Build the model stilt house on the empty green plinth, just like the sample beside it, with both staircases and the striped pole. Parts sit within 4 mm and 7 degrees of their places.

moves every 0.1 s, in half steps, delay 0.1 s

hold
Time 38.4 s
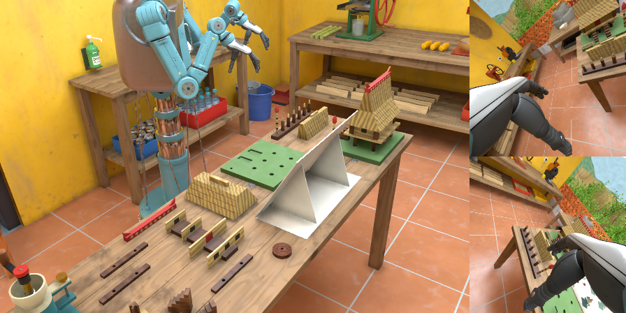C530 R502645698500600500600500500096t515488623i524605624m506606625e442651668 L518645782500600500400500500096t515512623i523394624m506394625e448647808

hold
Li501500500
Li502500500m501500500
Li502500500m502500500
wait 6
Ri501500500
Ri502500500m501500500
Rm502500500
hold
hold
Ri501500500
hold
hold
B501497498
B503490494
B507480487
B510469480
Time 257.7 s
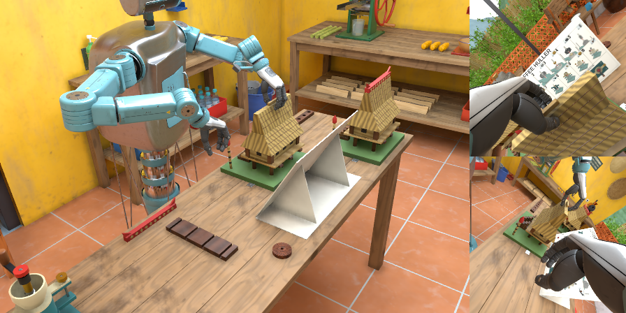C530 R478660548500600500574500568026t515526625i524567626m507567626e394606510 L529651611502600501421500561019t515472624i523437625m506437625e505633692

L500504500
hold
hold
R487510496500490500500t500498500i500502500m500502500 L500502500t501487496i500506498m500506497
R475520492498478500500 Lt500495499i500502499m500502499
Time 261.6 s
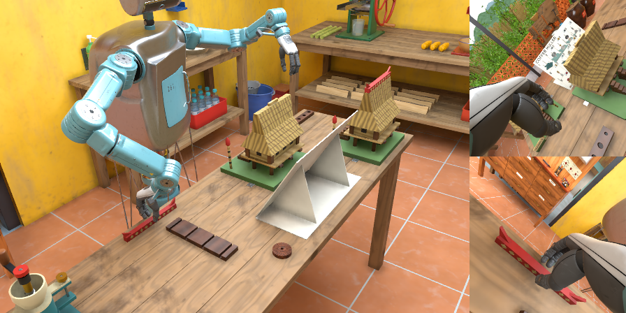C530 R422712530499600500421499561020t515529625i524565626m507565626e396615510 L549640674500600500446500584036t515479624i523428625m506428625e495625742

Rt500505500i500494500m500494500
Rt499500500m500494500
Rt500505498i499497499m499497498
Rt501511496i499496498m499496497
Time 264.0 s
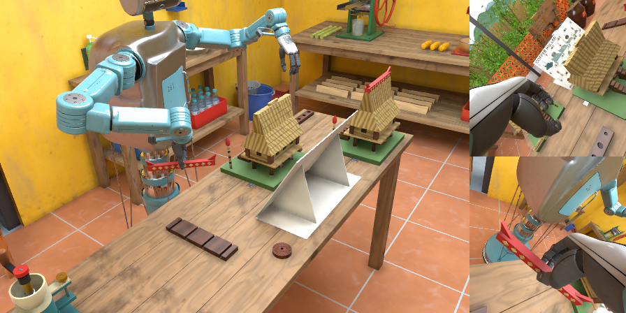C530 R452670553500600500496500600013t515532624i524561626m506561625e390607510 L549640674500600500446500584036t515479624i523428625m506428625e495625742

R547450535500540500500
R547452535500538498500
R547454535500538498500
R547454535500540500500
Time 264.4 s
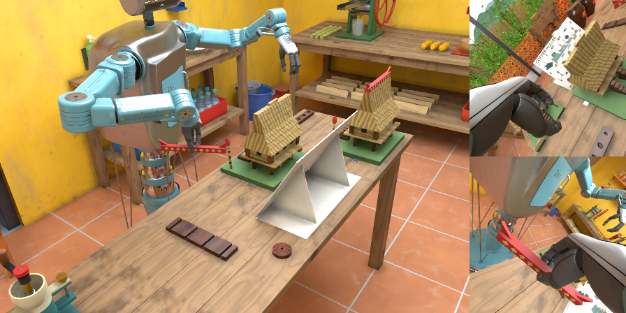C530 R462660560500600499524501597013t515532624i524561626m506561625e393606510 L549640674500600500446500584036t515479624i523428625m506428625e495625742

R545458534502540500500
R545460534502540498500
R545462534500538498500i498493498e535488498
R547464535500538500500
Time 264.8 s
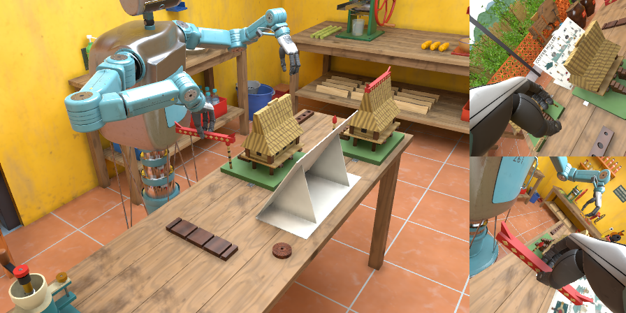C530 R471651567500600499551501586013t515532624i524561626m506561625e400605509 L549640674500600500446500584036t515479624i523428625m506428625e495625742

R547466535500540500500
R545468534502540500500
R545470534502540498500
R546474537500538498500
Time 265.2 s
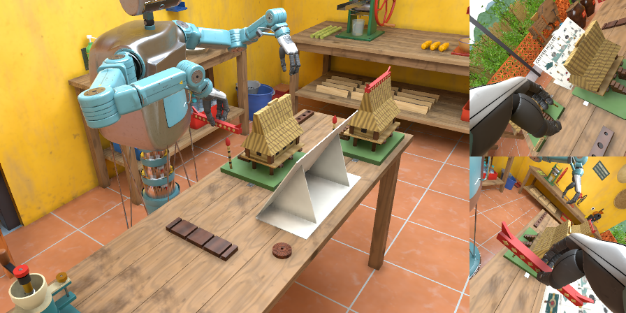C530 R481645574500600500573500568013t515532624i523561626m506561625e410603510 L549640674500600500446500584036t515479624i523428625m506428625e495625742

R548478537500538500500
R546480537500540500500
R544482536500540500500e570478520
R545484534500540498500e567474524
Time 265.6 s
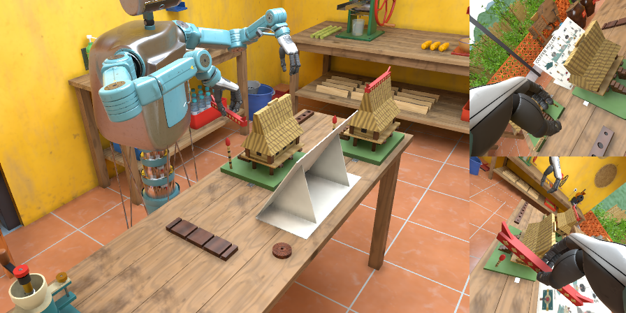C530 R491640581499600500589501546013t515532624i523561626m506561625e425599513 L549640674500600500446500584036t515479624i523428625m506428625e495625742

R545486534500540500500e570478529
R547488535500540500500
R546490537500538500500
R544492536500538498500
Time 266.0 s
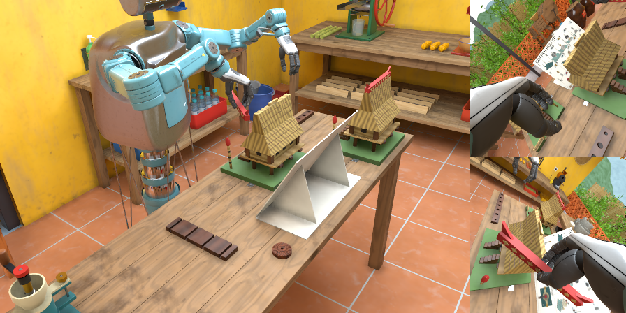C530 R501638589499600500598501519013t515532624i523561626m506561625e440595520 L549640674500600500446500584036t515479624i523428625m506428625e495625742

R542494536500540498500
R542494536500540500500
R544494536500538500500
R547496535500538498500
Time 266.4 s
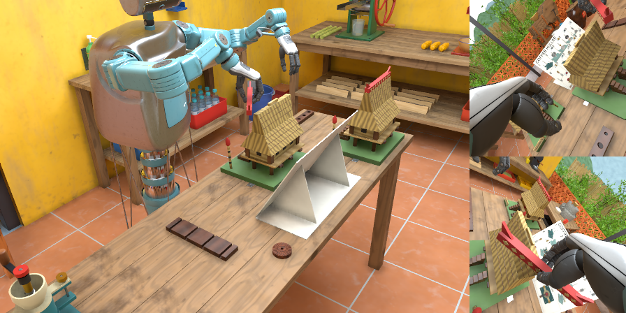C530 R510636596499600500600501491013t515532624i523561626m506561625e454592531 L549640674500600500446500584036t515479624i523428625m506428625e495625742

R547496535500538498500
R545494534500538500500e549484568
R545494534500538500500e544482571
R545494532498540500500
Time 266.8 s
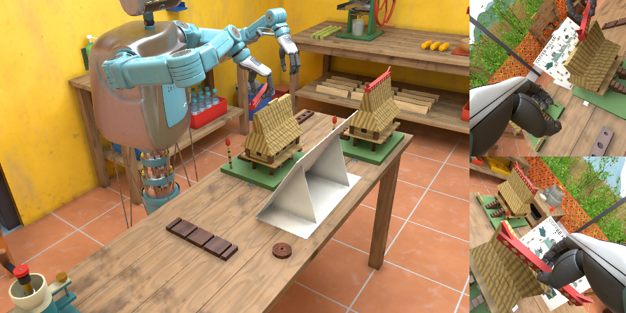C530 R519636603499600501593501463013t515532624i523561626m506561625e465589545 L549640674500600500446500584036t515479624i523428625m506428625e495625742

R543498532498538498500
R541508532500534498500
R530520526500526500500
R518530515500514500500
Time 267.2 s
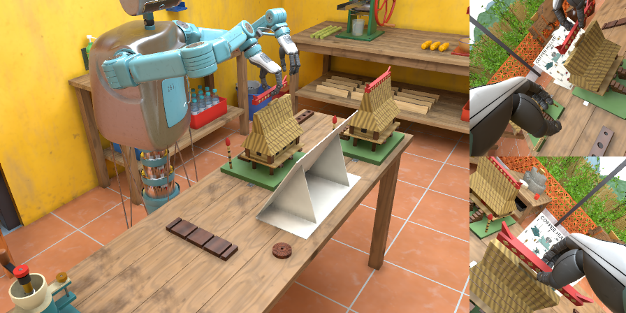C530 R528637609499600500581501442013t515532624i523561626m506561625e472590559 L549640674500600500446500584036t515479624i523428625m506428625e495625742

R507528505500506498500
hold
hold
hold
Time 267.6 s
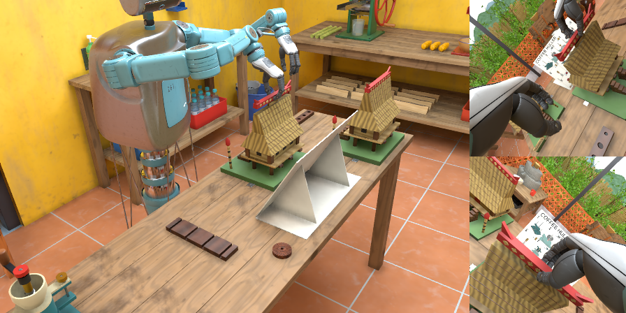C530 R528641610500600501580500439013t515532624i523561626m506561625e473592561 L549640674500600500446500584036t515479624i523428625m506428625e495625742

R500500502498498498500
R499502504499498494500
R499506504499498494500
R500508502
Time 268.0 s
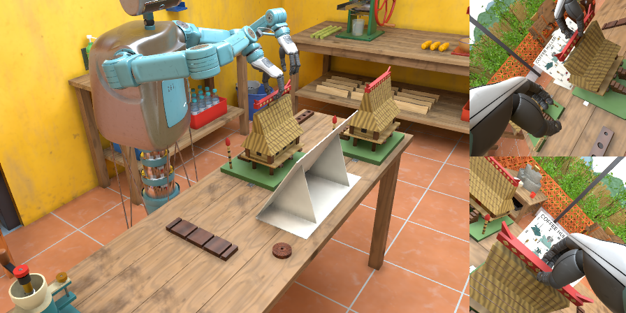C530 R529641611503600500580498440013t515532624i523561626m506561625e473592561 L549640674500600500446500584036t515479624i523428625m506428625e495625742

R500510500
R500510500
R500512500
R500512500
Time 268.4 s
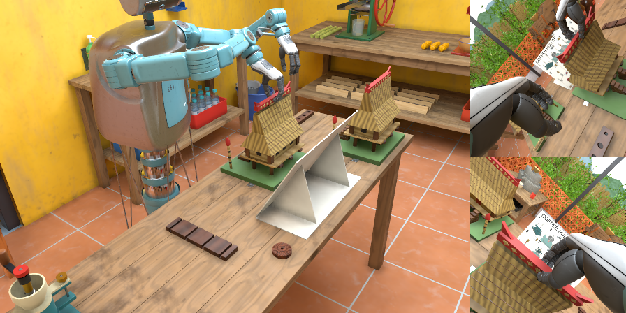C530 R529643611503600500580497441013t515532624i523561626m506561625e473593561 L549640674500600500446500584036t515479624i523428625m506428625e495625742

R500512500
R500510500t500513496
R500510500
R500510500
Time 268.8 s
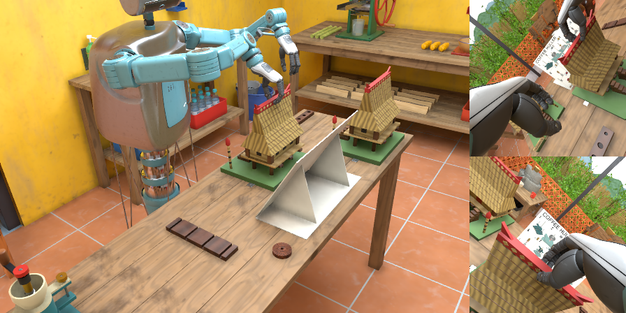C530 R528646611503600500580497441013t515532624i523561626m506561625e473595561 L549640674500600500446500584036t515479624i523428625m506428625e495625742

R500508500
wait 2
Rt500507499i500496499m500497499
Rt501500500i500500501m500500501
Rt500499500i500501500m500501500
R500504500t500499500i500502500m500502500
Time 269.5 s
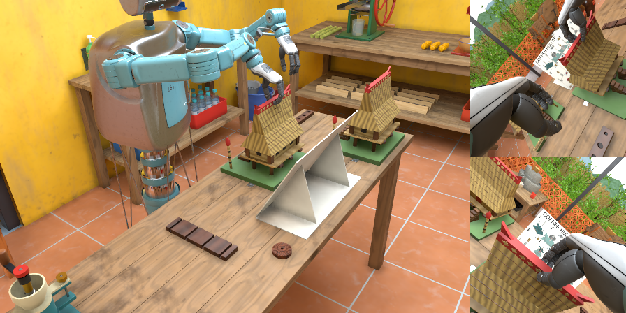C530 R529646611503600500580497441015t515531625i523561626m506561626e473595560 L549640674500600500446500584036t515479624i523428625m506428625e495625742

Rt500498499i500502499m500502499
R500494500t500498500i500503500m500503500
R498470500t500493500i500507500m500507500e496478499
R495444495500498500500t500495500i500506500m500506500e492462497
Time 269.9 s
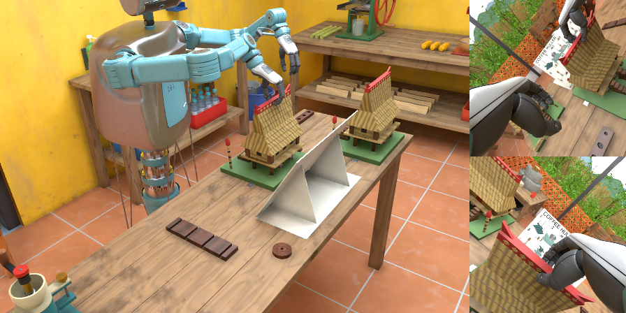C530 R528645611503600500580497441020t514529624i523564626m506564626e473594561 L549640674500600500446500584036t515479624i523428625m506428625e495625742

R476430473500494500500
R454432447500490502500t501499500
R440444426500486502500
R435456418500484502500
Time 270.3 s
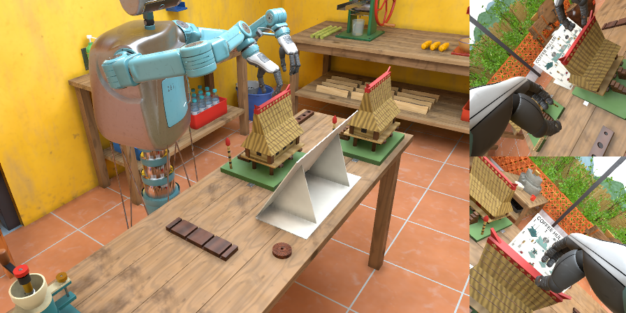C530 R522632604503600500583497445030t515524624i523569626m506570625e466586549 L549640674500600500446500584036t515479624i523428625m506428625e495625742

R432466413502482502500e426488402
R430474411499482504500
R429486408499482504500
R429498408499482504500
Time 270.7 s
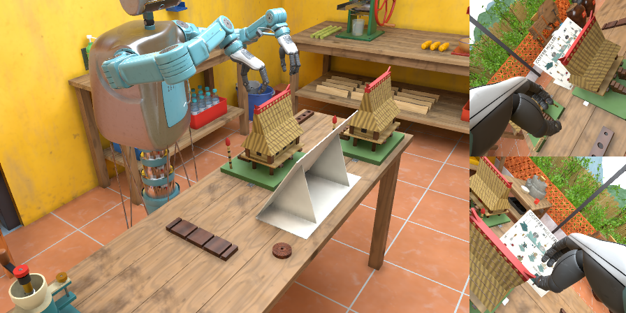C530 R508625585502600500590498456030t515524624i523569626m506570625e449586529 L549640674500600500446500584036t515479624i523428625m506428625e495625742

R428512410499484504500
R430524415499484504500
R441546429499486504500
R458564448500490502500
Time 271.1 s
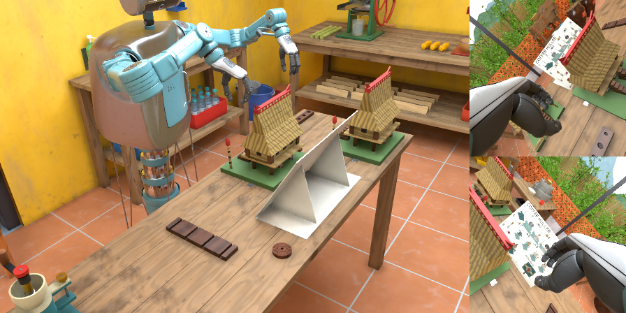C530 R493628567500600500594500467030t515524624i523569626m506570625e427594514 L549640674500600500446500584036t515479624i523428625m506428625e495625742

R479562472
R494548489500498502500e479512492
R500526498e494504497
hold
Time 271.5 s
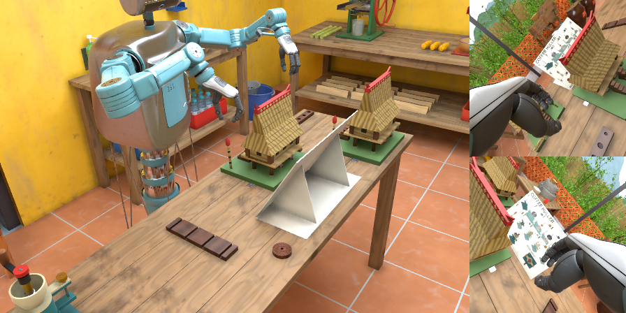C530 R489640562499600500596501471030t515524624i523569626m506570625e420598512 L549640674500600500446500584036t515479624i523428625m506428625e495625742

hold
hold
R498504512500490500500t500496500i500504500m500503500
R498508524500480500500
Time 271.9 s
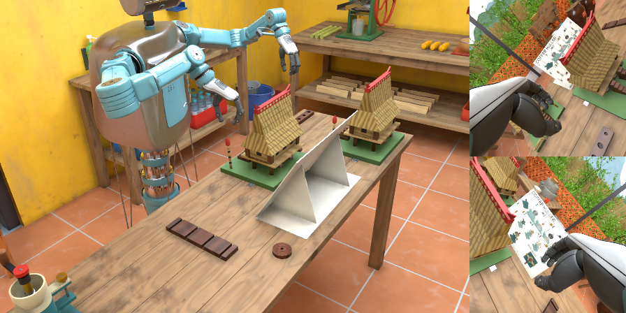C530 R489640562499600500596501471030t515524624i523570626m506570625e420598512 L549640674500600500446500584036t515479624i523428625m506428625e495625742

R496512534500472500500t500497500
R497516540500466500500
R496520544500462500500
R494524544502460500500
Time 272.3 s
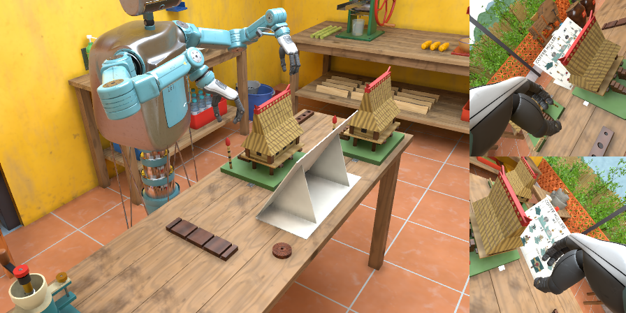C530 R488643570499600499600501492037t515521624i523573626m506572625e422600512 L549640674500600500446500584036t515479624i523428625m506428625e495625742

R494526544502462500500
R494528544500462500500
R496530544500462500500
R496532544502462500500e515508505
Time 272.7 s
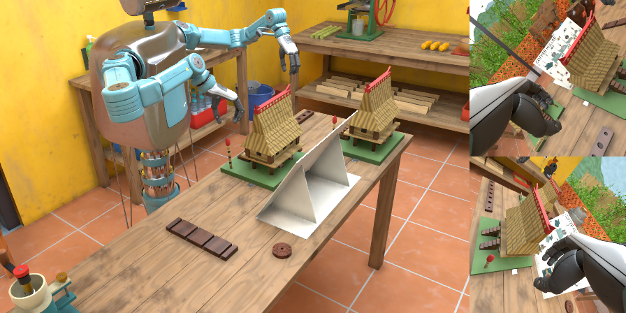C530 R487649579499600499598501520037t515521624i523573626m506573625e424603512 L549640674500600500446500584036t515479624i523428625m506428625e495625742

R496534544502462500500
R496536544500462498500
R496542544500462500500
R496544544500462500500
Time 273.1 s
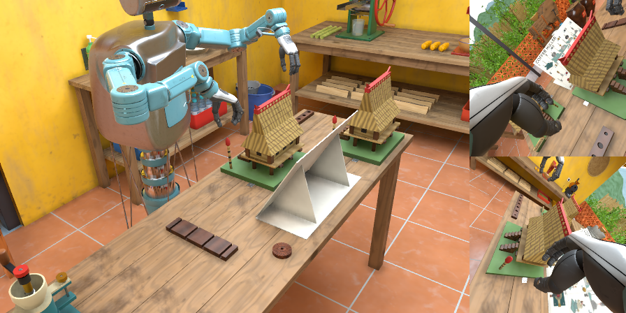C530 R487656588500600499589501546037t515521624i523573626m506573625e429606514 L549640674500600500446500584036t515479624i523428625m506428625e495625742

R496546544502462500500
R497546542502462500500
R495544538500464500500
R496540534500470498500
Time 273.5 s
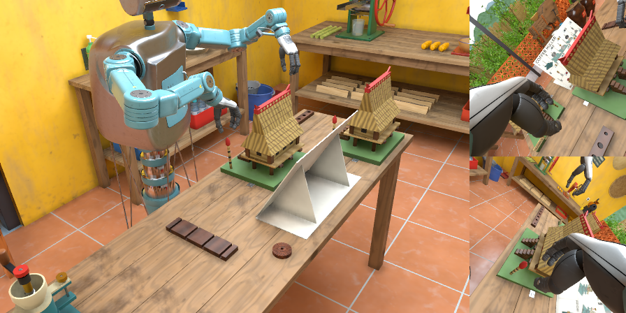C530 R486666597499600499572501569037t515521624i523573626m506573625e435610517 L549640674500600500446500584036t515479624i523428625m506428625e495625742

R497532528500476500500
R499522520500484500500
R501512508500492500500
R500504502
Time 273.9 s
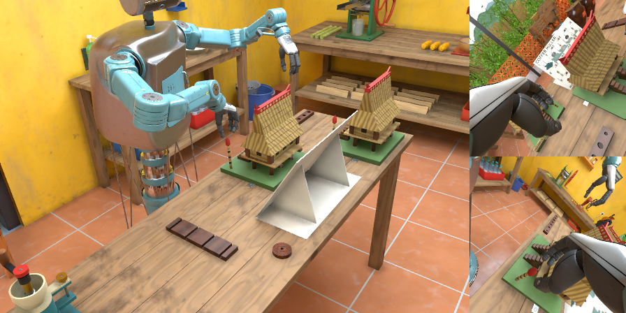C530 R485672602500600499561501579037t515521624i523573626m506573625e439613519 L549640674500600500446500584036t515479624i523428625m506428625e495625742

hold
hold
hold
R500524500e502506502
R500546502502500500500t500504500i500496500m500497500
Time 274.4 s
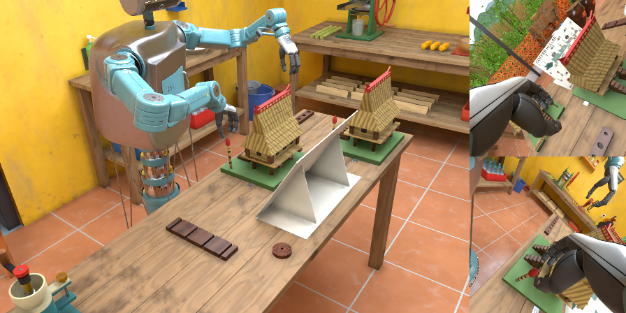C530 R485672602500600499561501580037t515521624i523573626m506573625e439613519 L549640674500600500446500584036t515479624i523428625m506428625e495625742

R499552504t500509500i500490500m500491500
R500542502t500512500i500487500m500488500
R500524502t500504500i500496500m500497500
Rt500505499i500497499m500498499
